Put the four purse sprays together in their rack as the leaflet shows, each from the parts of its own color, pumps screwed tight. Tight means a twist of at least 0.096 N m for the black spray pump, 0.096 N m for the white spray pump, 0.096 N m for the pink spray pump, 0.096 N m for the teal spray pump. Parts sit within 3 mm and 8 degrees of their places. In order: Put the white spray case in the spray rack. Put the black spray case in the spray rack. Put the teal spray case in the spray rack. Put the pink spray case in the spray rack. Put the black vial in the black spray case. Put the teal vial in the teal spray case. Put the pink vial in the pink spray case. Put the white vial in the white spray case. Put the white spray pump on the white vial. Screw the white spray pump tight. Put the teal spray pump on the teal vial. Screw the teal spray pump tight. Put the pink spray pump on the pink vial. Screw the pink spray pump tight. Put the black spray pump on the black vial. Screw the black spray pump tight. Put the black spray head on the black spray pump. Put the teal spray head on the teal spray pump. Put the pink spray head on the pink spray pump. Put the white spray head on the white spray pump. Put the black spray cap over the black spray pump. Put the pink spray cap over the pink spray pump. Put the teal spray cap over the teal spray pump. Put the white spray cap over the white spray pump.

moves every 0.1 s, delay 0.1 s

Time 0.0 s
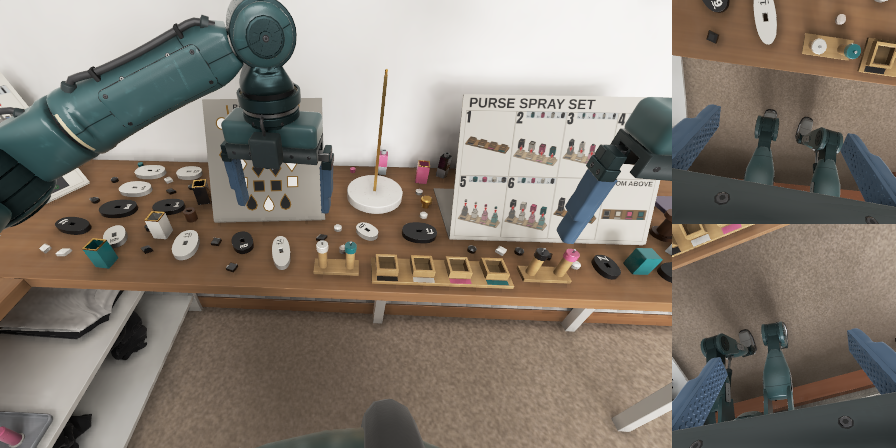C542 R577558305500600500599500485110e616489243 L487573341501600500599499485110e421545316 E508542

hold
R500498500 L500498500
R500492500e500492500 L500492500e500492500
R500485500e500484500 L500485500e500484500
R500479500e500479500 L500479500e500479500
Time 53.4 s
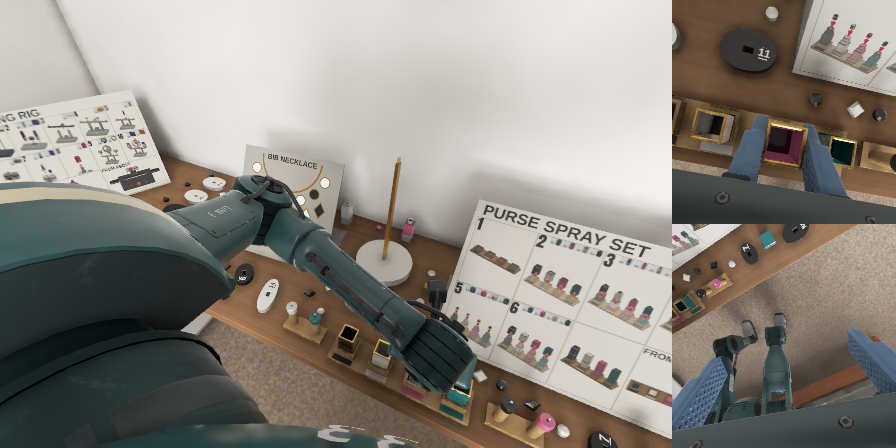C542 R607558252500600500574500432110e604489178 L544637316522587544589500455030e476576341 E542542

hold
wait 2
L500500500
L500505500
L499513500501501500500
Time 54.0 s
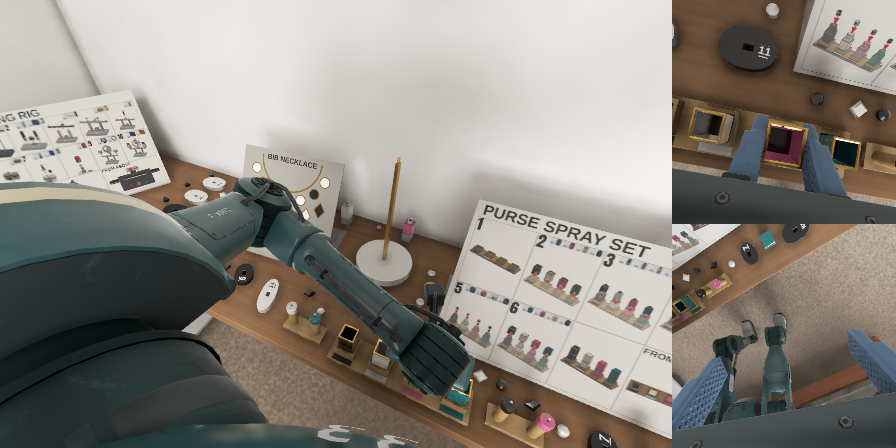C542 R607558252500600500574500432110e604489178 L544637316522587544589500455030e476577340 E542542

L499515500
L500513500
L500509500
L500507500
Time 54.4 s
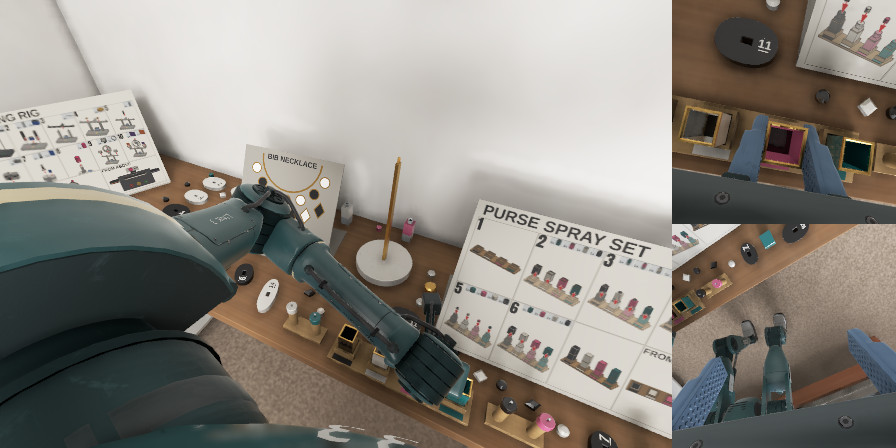C542 R607558252500600500574500432110e604489178 L544643316523587544589500454030e475579339 E542542

L500508500
L500511500
L500511499
L500508499
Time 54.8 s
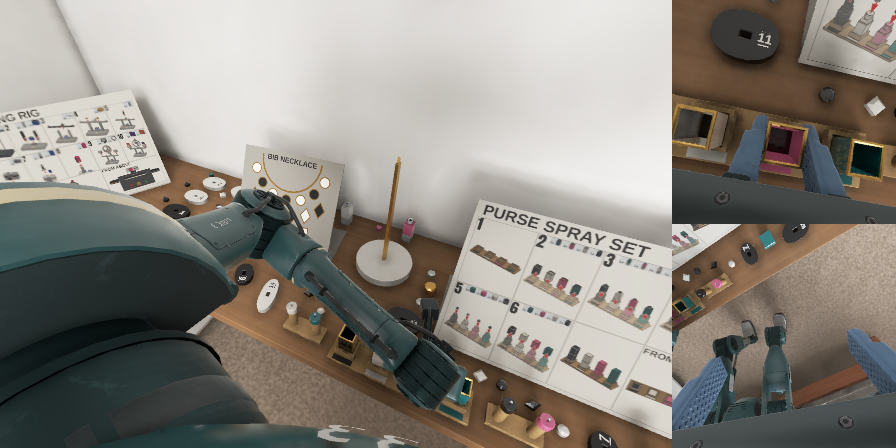C542 R607558252500600500574500432110e604489178 L544647317523587544589500454030e475581338 E542542

L500505500
L500502500499500500500
hold
hold
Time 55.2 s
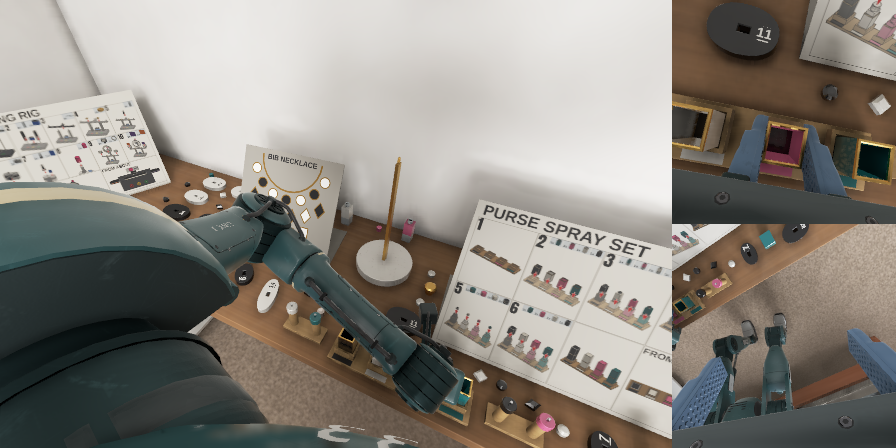C542 R607558252500600500574500432110e604489178 L544648317523587544589500454030e475582338 E542542

L499502500500500500516
hold
L500501500
hold
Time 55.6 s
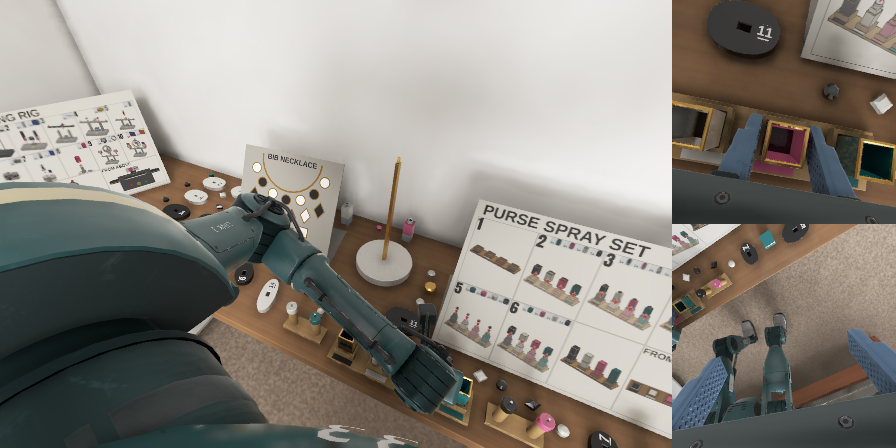C542 R607558252500600500574500432110e604489178 L544649316523587544589500454044e475582338 E542542

hold
hold
L500484500e502491505
L500469500499499500500e501485509
L500465501497496498500e498486508
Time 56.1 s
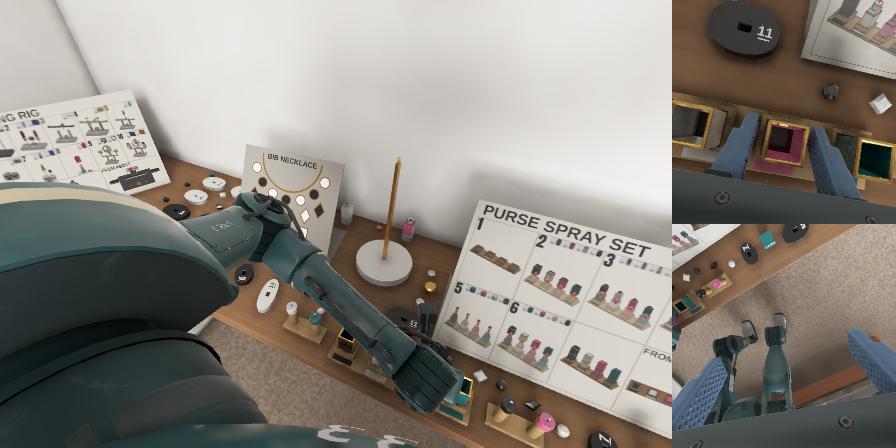C542 R607558252500600500574500432110e604489178 L544644316523587544589499454046e475579340 E542542

L498470502495492497479e493490506
L494477505493489495500e485492505
L490486509492487494500e478493505
L486493511491486493500
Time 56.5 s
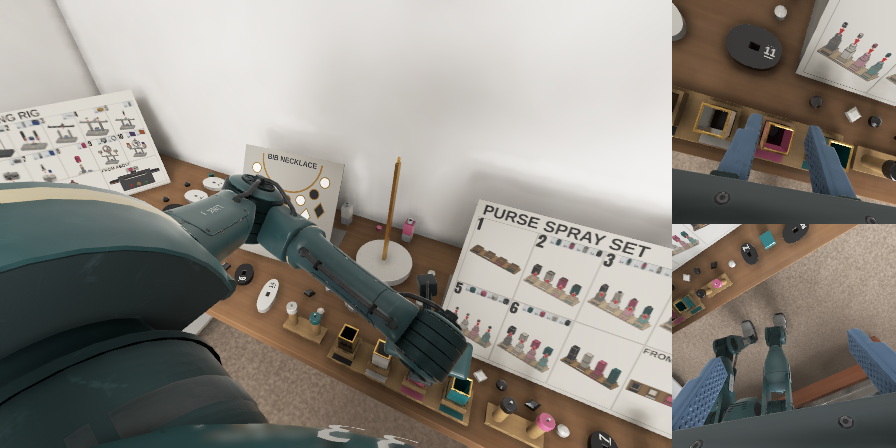C542 R607558252500600500574500432110e604489178 L542633318523589539594490467031e469575342 E542542

L485497512491486493500
L485500513491486494500
L485501513491485494500
L485501513491485493500
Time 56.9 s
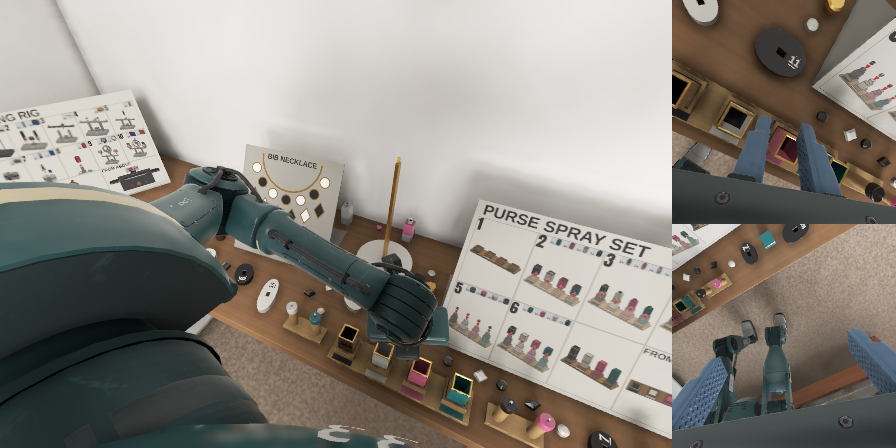C542 R607558252500600500574500432110e604489178 L537631323524592532597479487025e459573343 E542542

L485500513491486493500
L485500513491486493500
L485499513491486493500
L485498512491486493500
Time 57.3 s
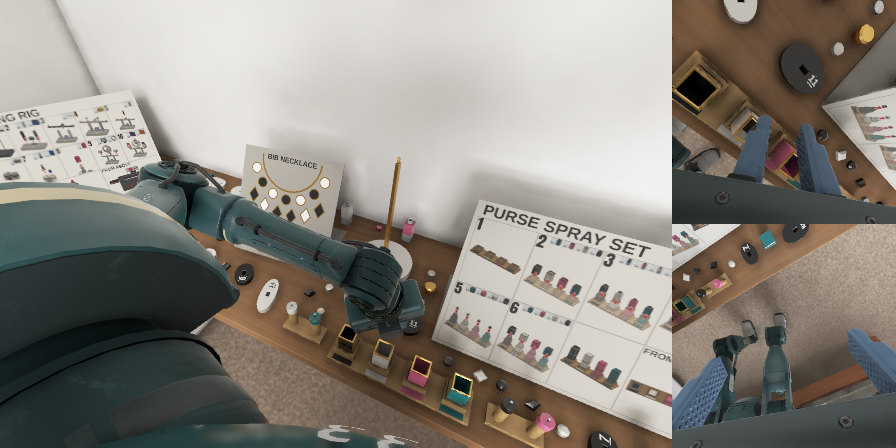C542 R607558252500600500574500432110e604489178 L530631328527593525594469512025e446570341 E542542

L486497513491486493500
L486497513491486494500
L486496513491486494500
L486496513491486493500
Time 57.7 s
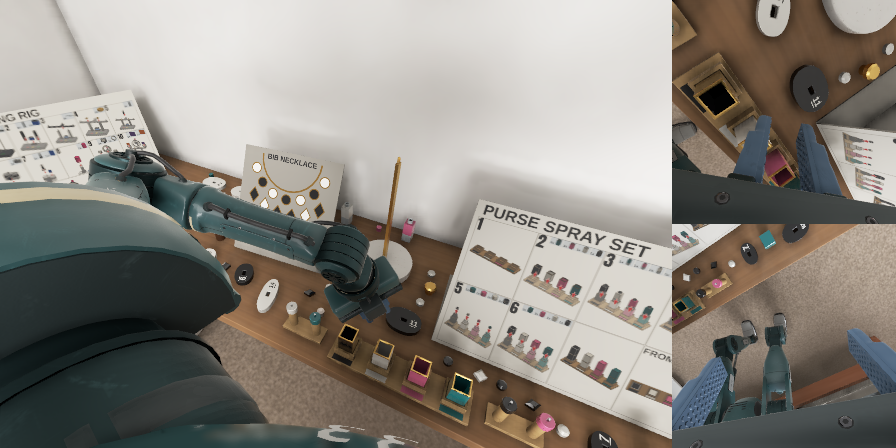C542 R607558252500600500574500432110e604489178 L524630334532593519586463536025e434565339 E542542

L486496512491487493500
L492497508495492496500
hold
hold
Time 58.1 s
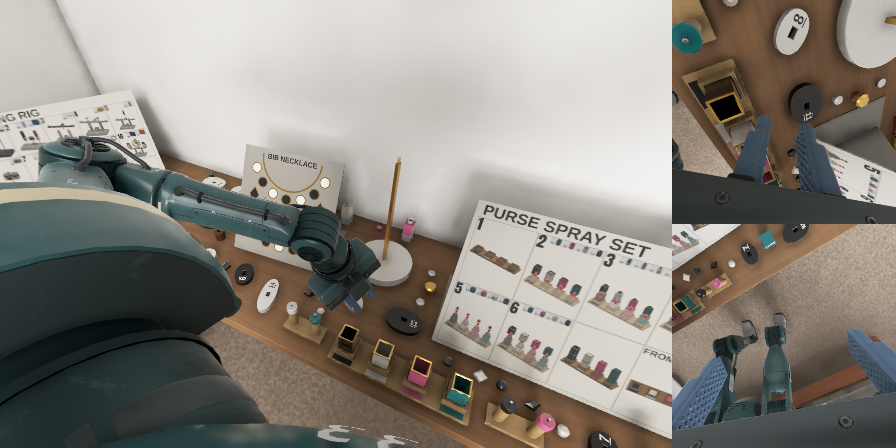C542 R607558252500600500574500432110e604489178 L519628339538592514574461555025e426559336 E542542

L500500500500500500500
hold
B501498500
B503493500
B506488500
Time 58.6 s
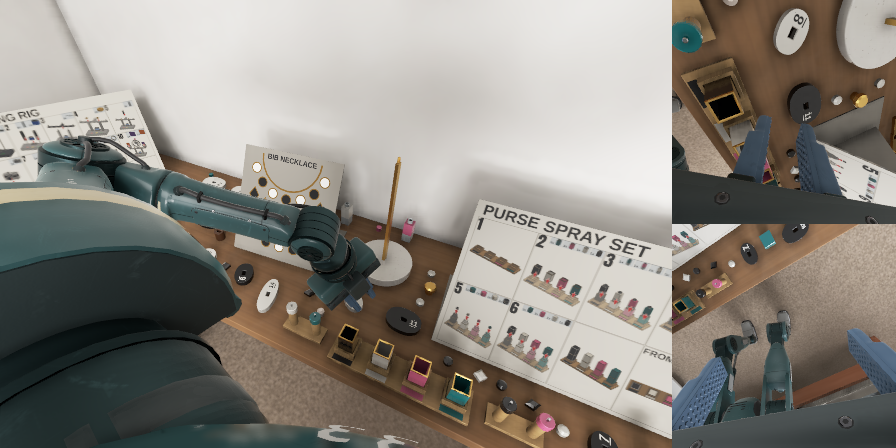C542 R607558252500600500574500432110e605489178 L519628339538592514574461555025e426559336 E542542

B508483500
B510478500
B512474500
B513471500
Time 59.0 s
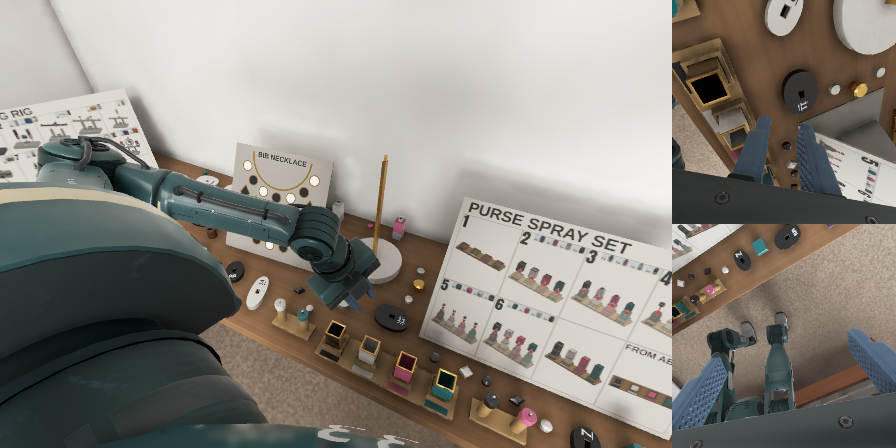C542 R607558252500600500574500432110e605489178 L519628339538592514574461555025e426559336 E542542

B515469500
B516466500
B516465500
B517464500
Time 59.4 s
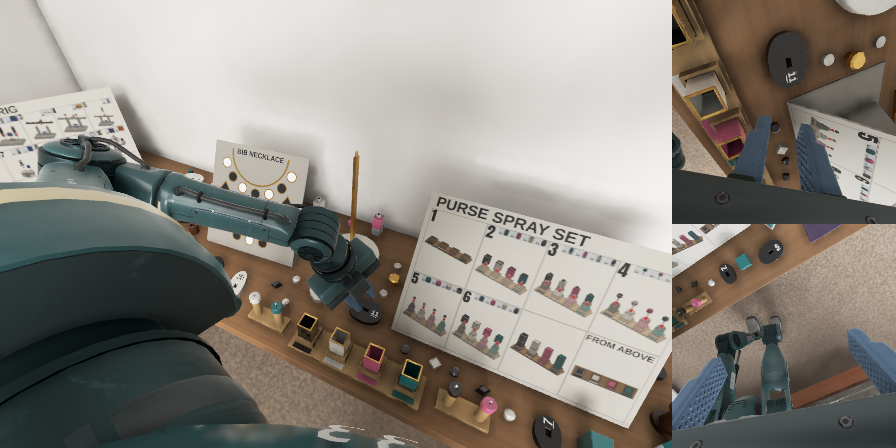C542 R607558252500600500574500432110e606489177 L519628339538592514574461555025e428559335 E542542

B517463500
B517464501
B516465501
B515467500
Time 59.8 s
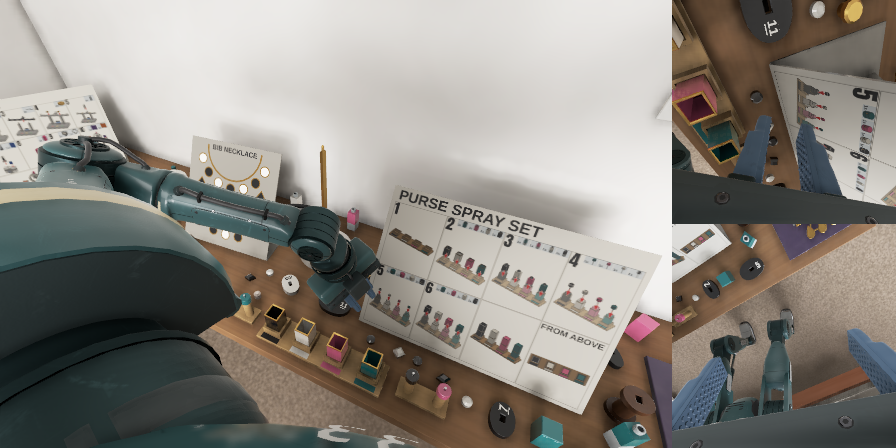C542 R607558252500600500574500432110e604489178 L519628339537592514574461555025e425559336 E542542

B514470500
B513473500
B511477500
B509481500
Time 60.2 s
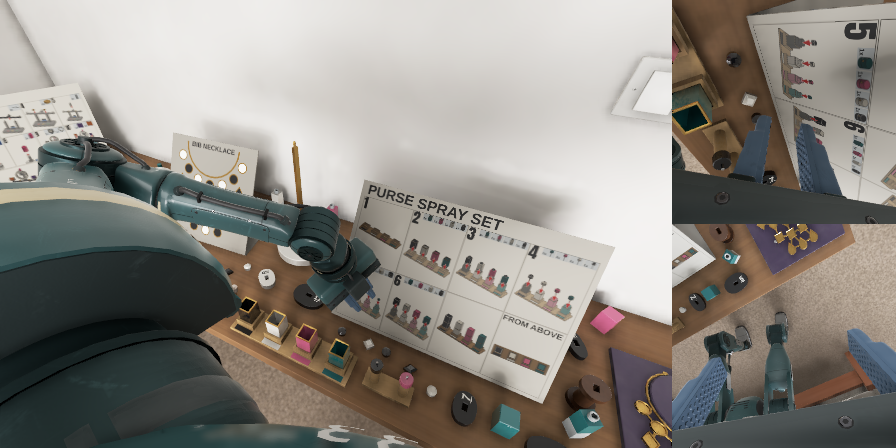C542 R607558252500600500574500432110e604489178 L519628339537592514574461555025e425559336 E542542

B507485500
B505490500
B502495500
hold
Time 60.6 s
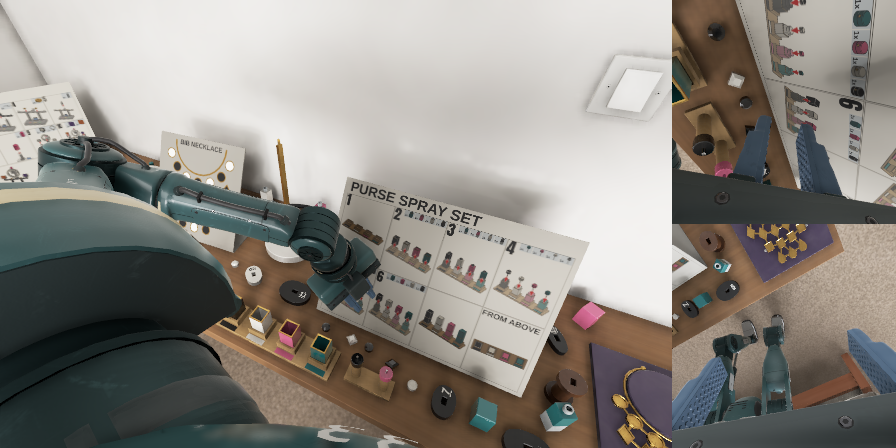C542 R607559252500600500574500432110e604489178 L518628339537592514574461555025e425559336 E542542

hold
hold
hold
hold
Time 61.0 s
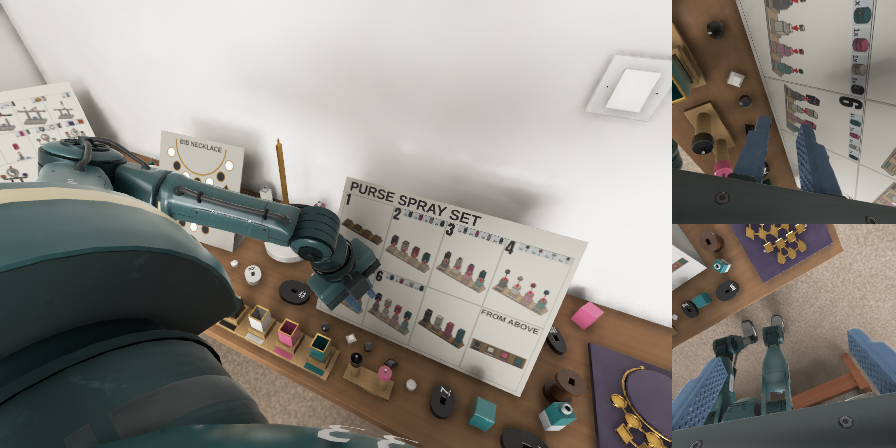C542 R607558252500600500574500432110e604489178 L519628339538592514574461555025e426559336 E542542

hold
L487491511500493499500
L474481523499487498500
L468476529499484497500
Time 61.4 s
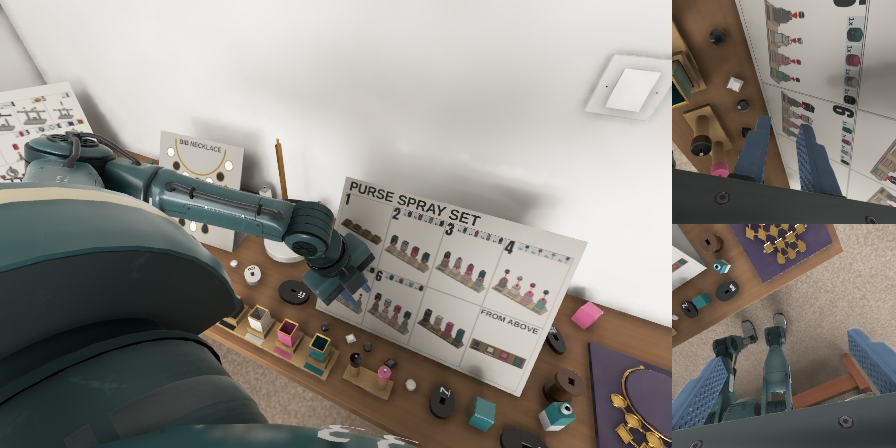C542 R607558252500600500574500432110e604489178 L515626342537591517570461560025e423557335 E542542

L468475532499482497500
L471475535499482497500
L475474538499482497500
L480473541499482497500
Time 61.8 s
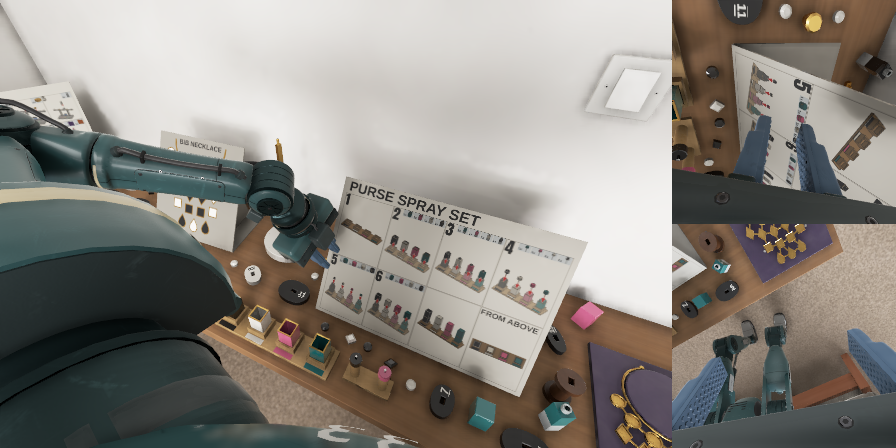C542 R607558252500600500574500432110e604489178 L502614357536590525550459577025e412545329 E542542

L485473544500481497500
L493474546500481497500
L500474547500482497500
L507475547499482497500
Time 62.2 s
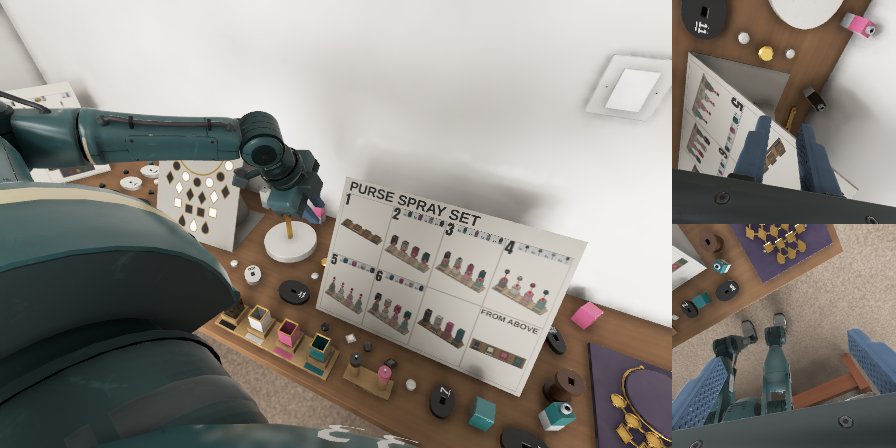C542 R607558252500600500574500432110e604489178 L497601379532588534521458588025e412543328 E542542

L512478547499482497500
L516481546500482498500
L519485547500481498500e537516524
L519494547500481497500
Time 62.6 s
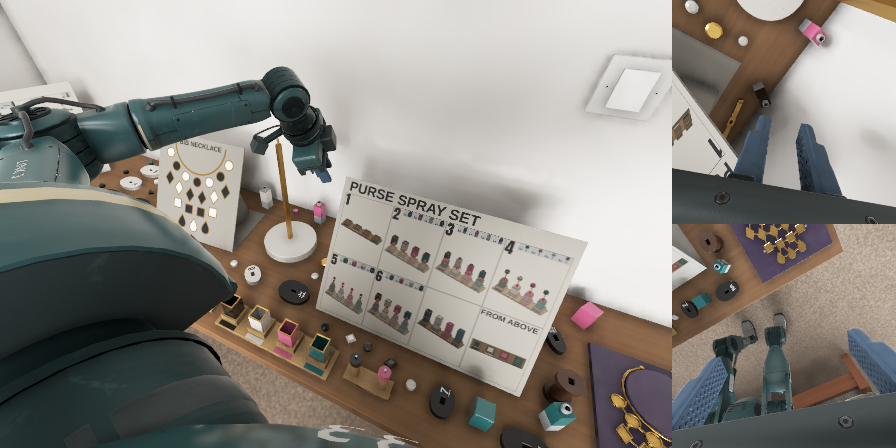C542 R607558252500600500574500432110e604489178 L503593399525588540494460591025e425550338 E542542

L516504546501483497500
L505519538501486495500
L496531530502489493500
L497540520502491491500
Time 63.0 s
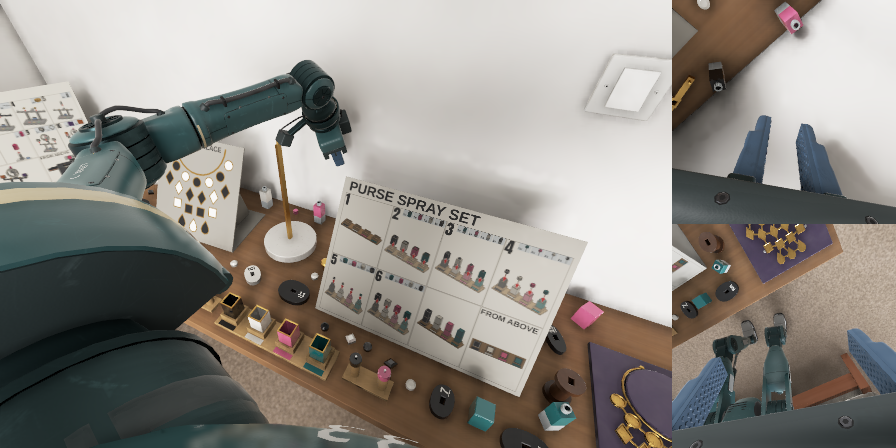C542 R607558252500600500574500432110e604489178 L506597415522587544473462588025e436555343 E542542

L505543510500492489500
L516541502495497489500
L524536495490502491500
L526530487487505492500
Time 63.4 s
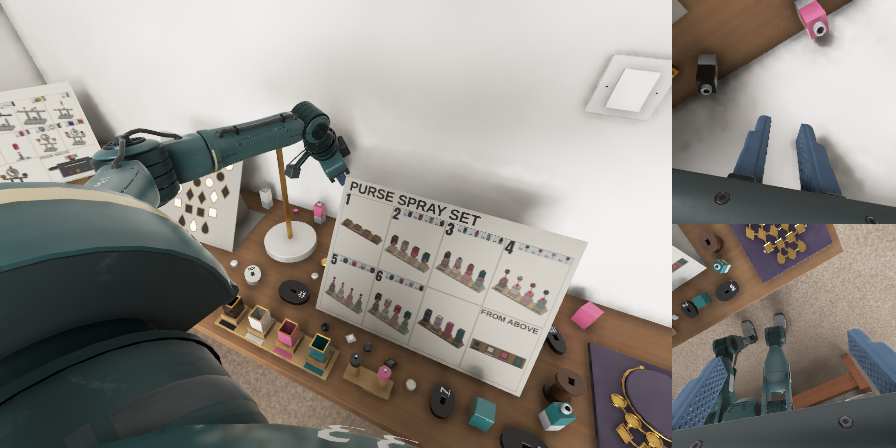C542 R607558252500600500574500432110e604489178 L511615418532585542461472588025e439562342 E542542

L525526480486508492500e516510502
L524525478489509490500
L526524480492510488500
L529521486496511486500
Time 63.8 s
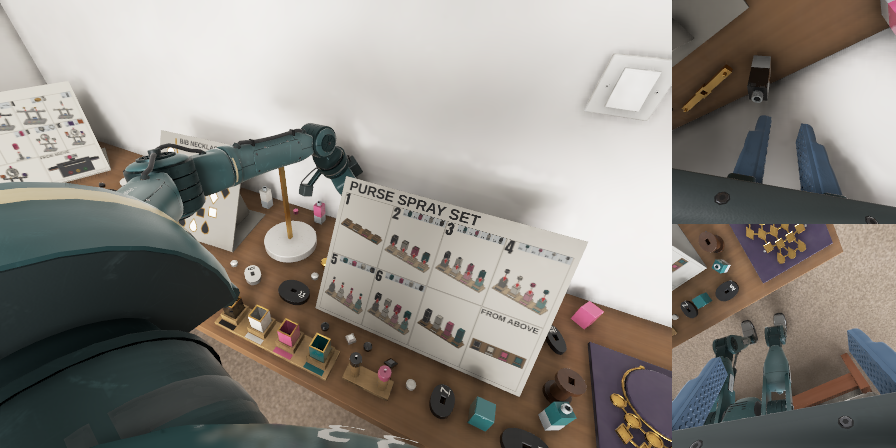C542 R607558252500600500574500432110e604489178 L524628409550584519471495596025e448569342 E542542

L529513492499510486500
L518507496500506491500
hold
hold
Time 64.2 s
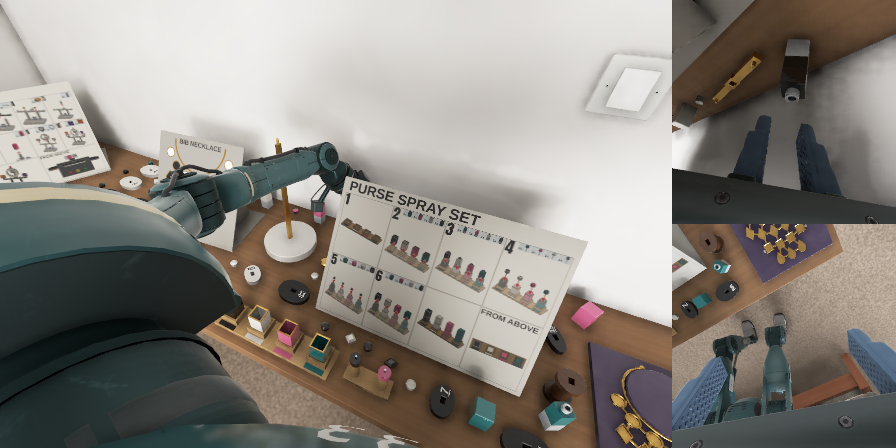C542 R607558252500600500574500432110e604489178 L531631407563577513480500598025e452574341 E542542

hold
L503503502500502498500
L505505503500503496500
L504504502
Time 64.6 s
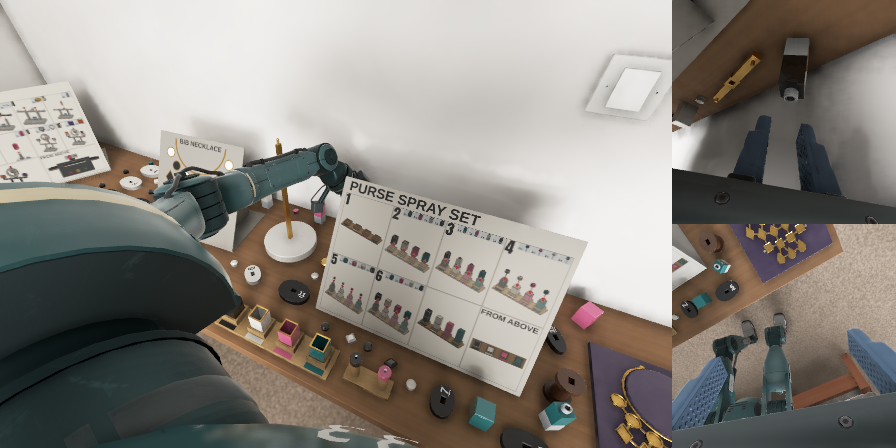C542 R607558252500600500574500432110e604489178 L533632408565575512482500598025e455576341 E542542

hold
hold
hold
L500511500
L500520500
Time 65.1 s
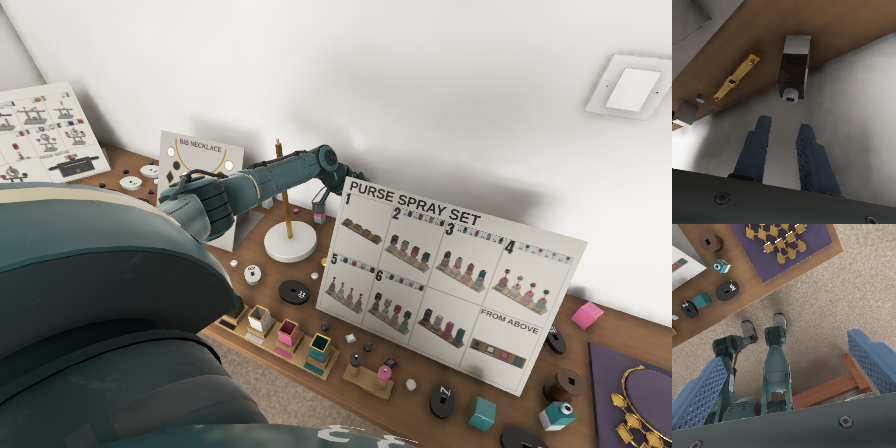C542 R607558252500600500574500432110e604489178 L533633408566575511483500598025e455576341 E542542

L500517499500500499500
L500508500
L500503500
L500501500
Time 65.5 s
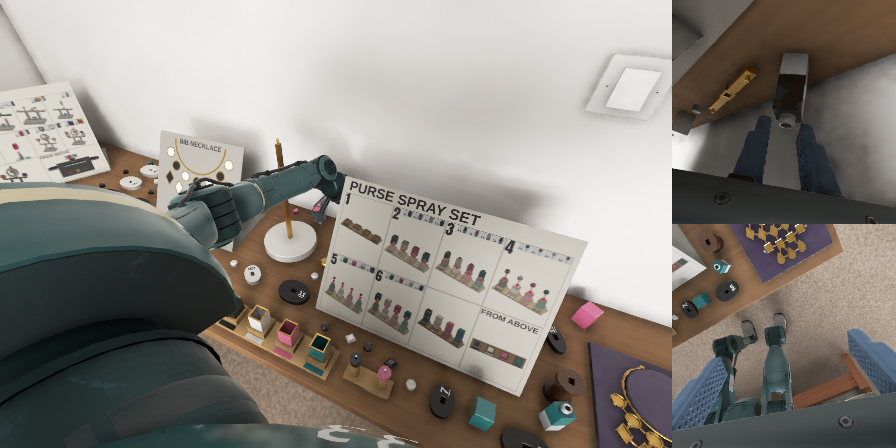C542 R607558252500600500574500432110e604489178 L533639408566574511483500598025e458579340 E542542

hold
L500500500500500500475
hold
hold
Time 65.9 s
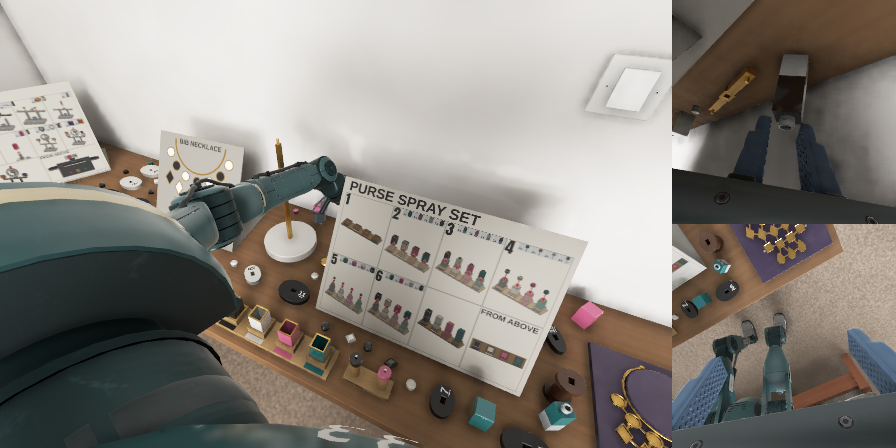C542 R607558252500600500574500432110e604489178 L533639408566574512483500598016e458579340 E542542

hold
hold
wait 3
L500491500
L500481500
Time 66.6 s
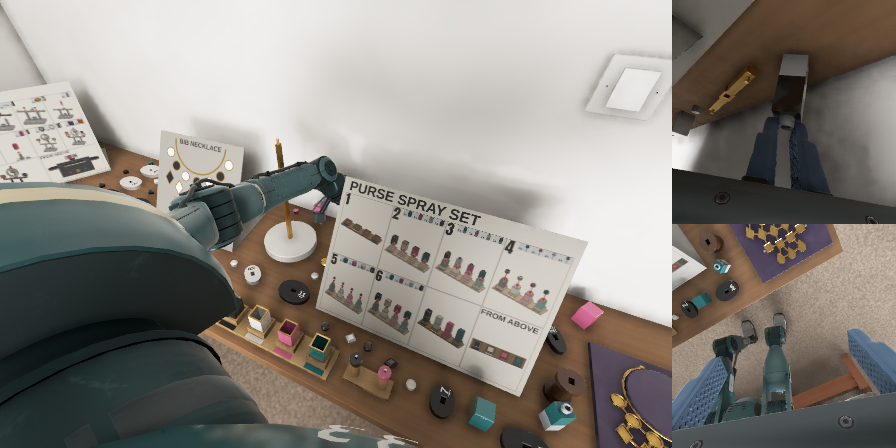C542 R607558252500600500574500432110e604489178 L533639408566574512483500598012e458579340 E542542

L499477500
L500478500
L500478500
L500477501
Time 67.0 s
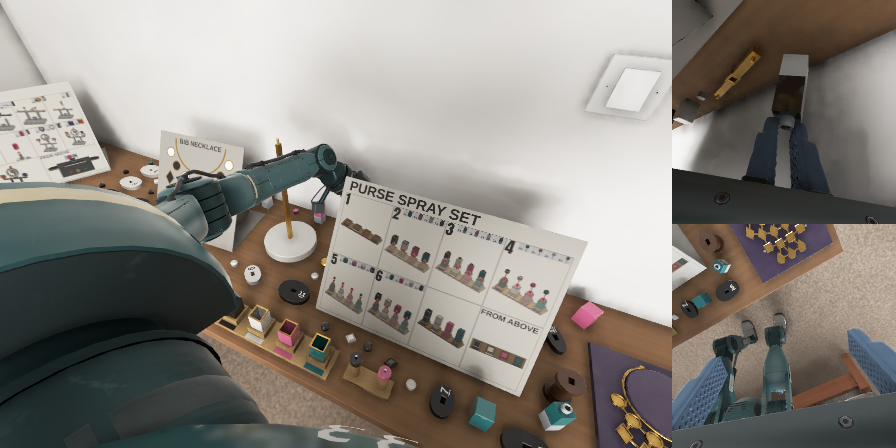C542 R607558252500600500574500432110e604489178 L533630408566574512483500598012e454575341 E542542

L498478503502500500500
L495480505503499501500
L492481506502498503500e492486504
L489482506500498505500
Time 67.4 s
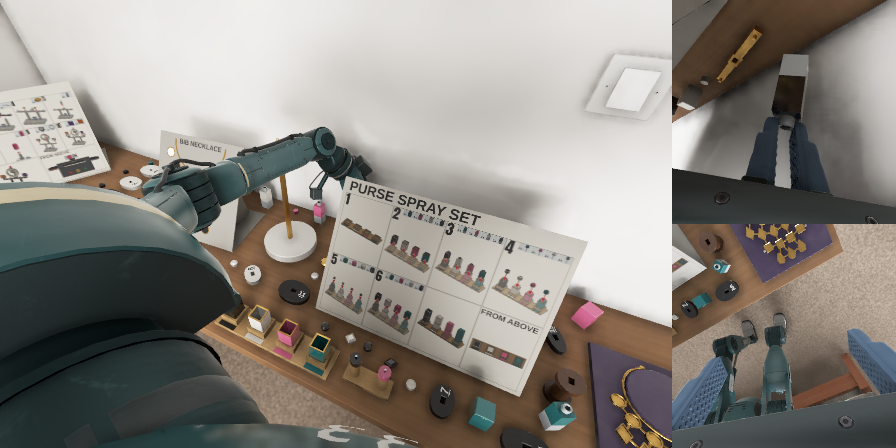C542 R607558252500600500574500432110e604489178 L531620409565574514482497598012e449570342 E542542

L487483506500499508500
L486483504500500509500
L488482500498502509500
L489482496497504508500
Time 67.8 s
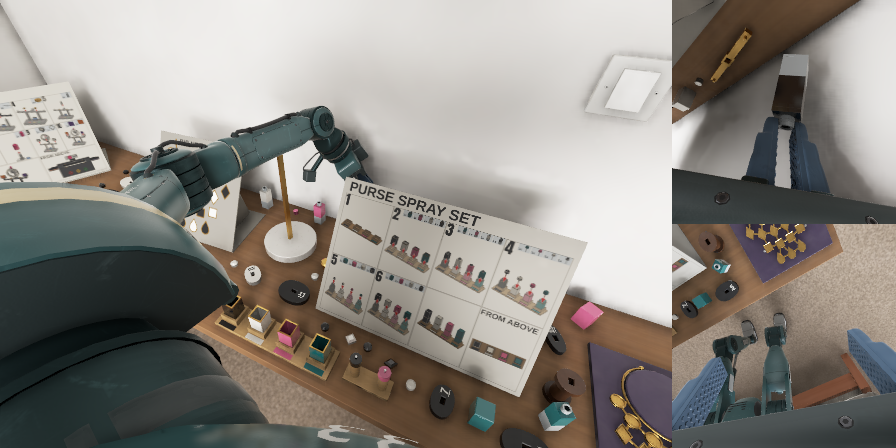C542 R607559252500600500574500432110e604489178 L526613411557580515481495598012e448566344 E542542

L489482495497504506500
L488483495498504504500
L488483494499506501500
L490480492500507499500
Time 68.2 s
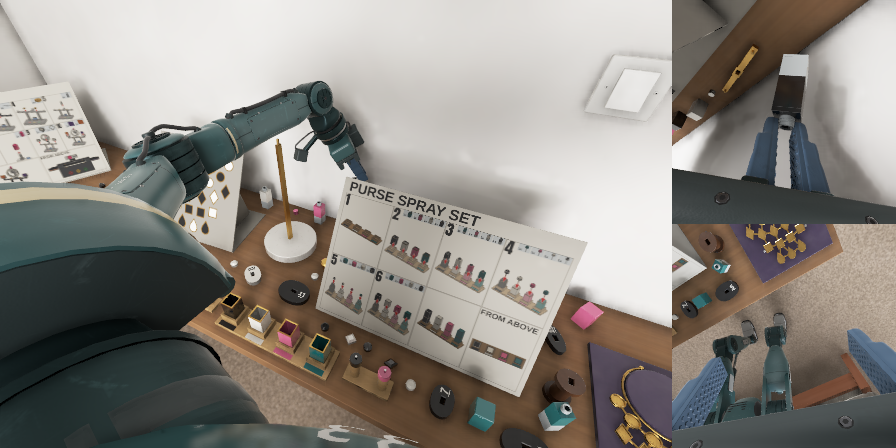C542 R607559252500600500574500432110e604489178 L521606409550586509487497599012e447561345 E542542

L492472490500508499500
L492464489499510499500
L490459488498513499500
L486458485497517498500
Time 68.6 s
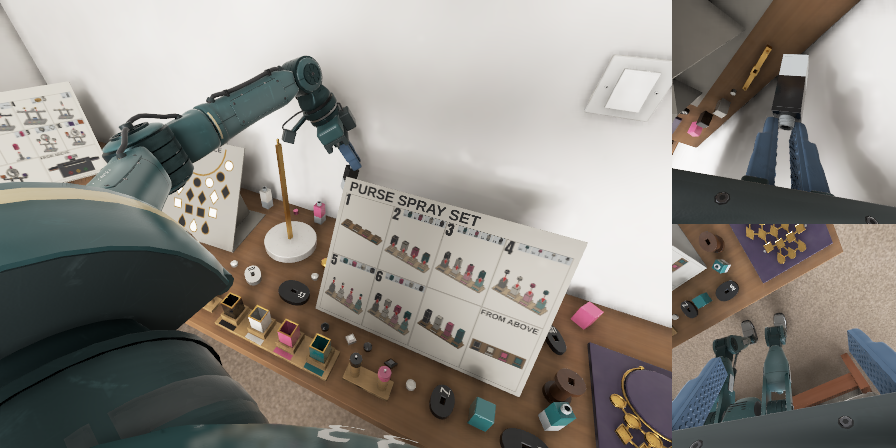C542 R607559252500600500574500432110e604489178 L517594405552585503499497600012e443557345 E542542

L482462481497519498500
L479466475498519498500
L477476467498518498500
L476487460497519498500e472493489
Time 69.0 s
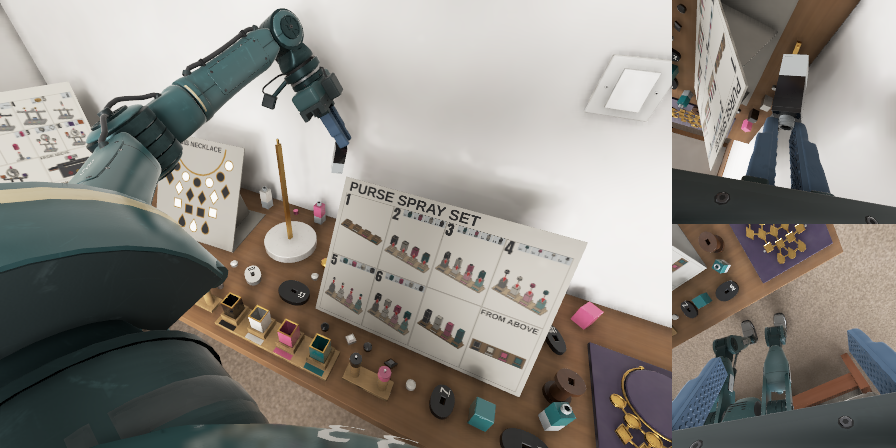C542 R607559252500600500574500432110e604489178 L509577397553584486526500597012e440552345 E542542

L477499456497519497500
L478509455497519496500
L480517455496519496500
L481522456496519496500
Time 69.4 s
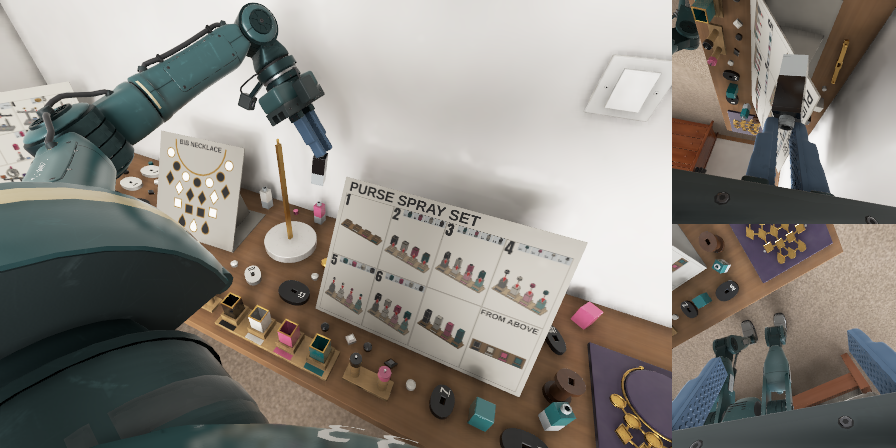C542 R607559252500600500574500432110e604489178 L498576376549581467555500584012e423549337 E542542

L481526458496518496500
L479529460496518496500
L478529466496517496500
L480527472496515496500
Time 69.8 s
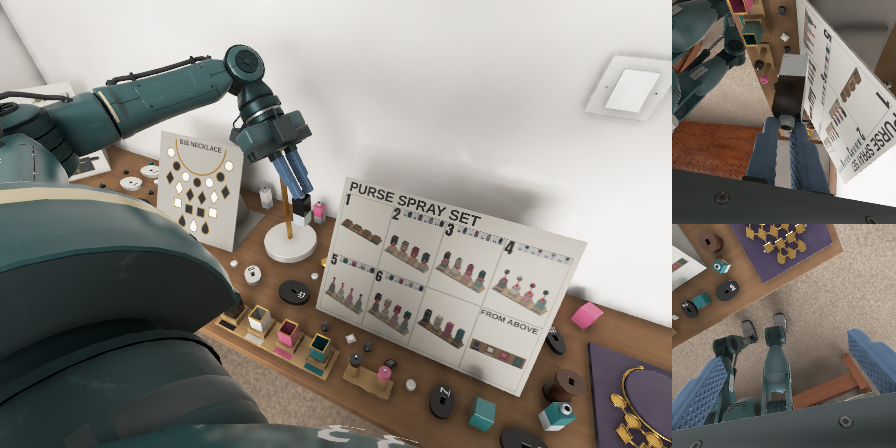C542 R607559252500600500574500432110e604489178 L489587358543576451576500566012e414545330 E542542

L488516484497509498500
hold
L499501500
hold
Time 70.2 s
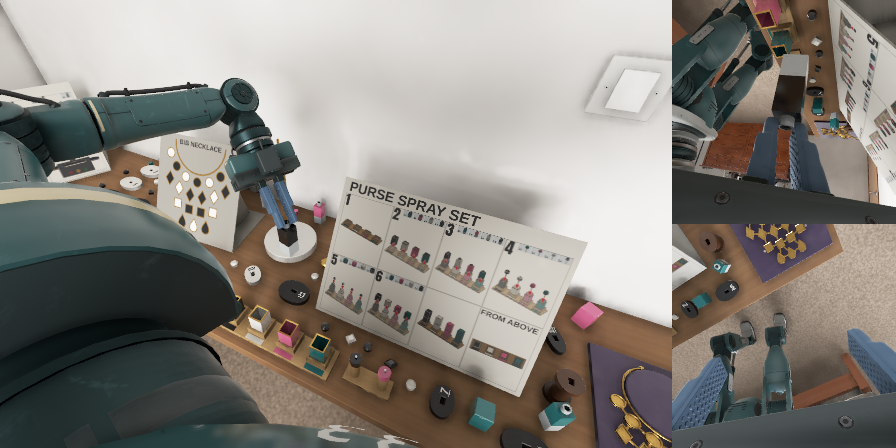C542 R607559252500600500574500432110e604489178 L485593353539573444582500557012e413544329 E542542

B500501499
B499503490
B496508473
B494513456
B493516444
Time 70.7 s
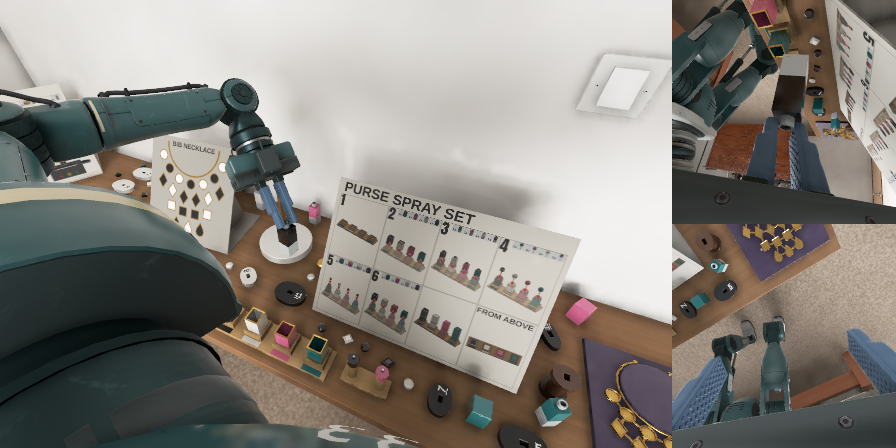C542 R607559252500600500574500432110e602489176 L485593353539573444582500557012e414544331 E542542

B493517440
B494517442
B495514452
B496509469
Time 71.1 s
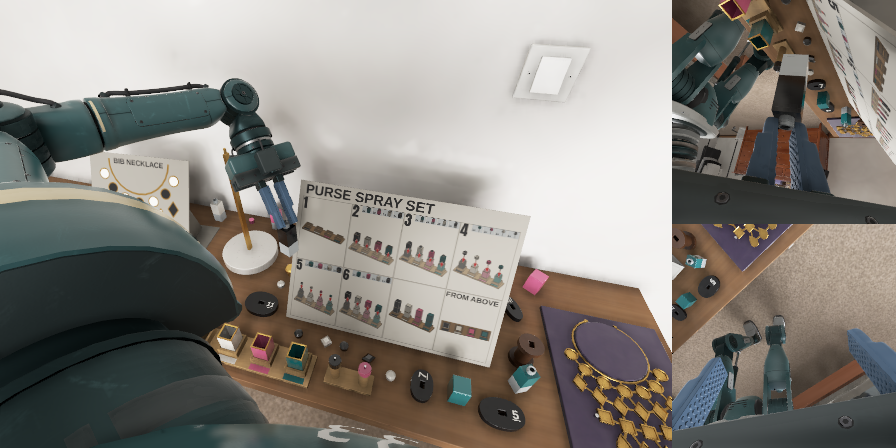C542 R607559252500600500574500432110e604489178 L485593353539573444582500557012e413544329 E542542

B498503487
hold
hold
hold
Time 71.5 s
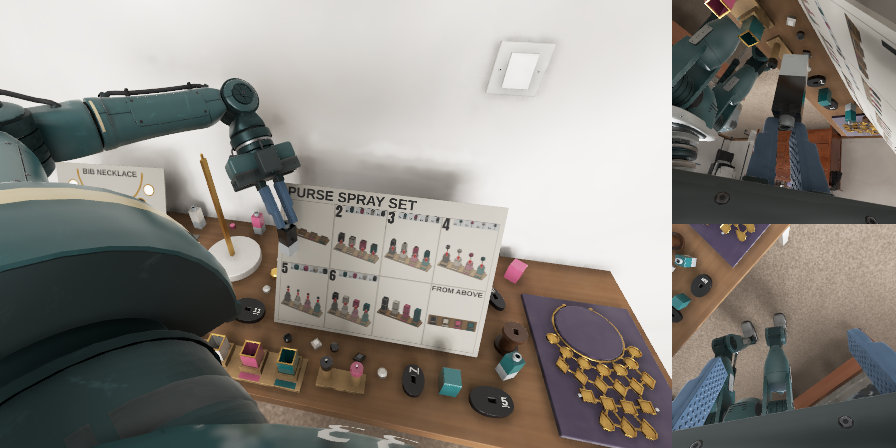C542 R607559252500600500574500432110e604489178 L485593353539573444582500557012e413544329 E542542

L500500500
hold
hold
L486498489500507500500
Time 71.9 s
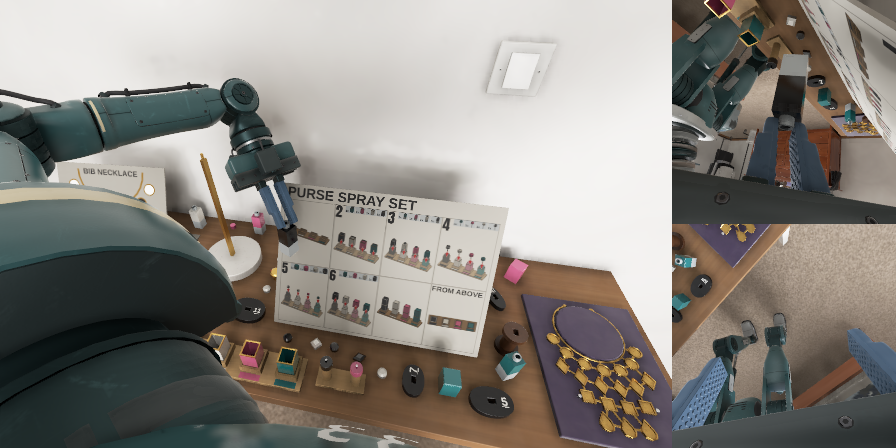C542 R607559252500600500574500432110e604489178 L485593353539573444582500557012e413544329 E542542

L471497479499515499500
L464500476499518499500
L463503477499519500500
L463507479499519500500
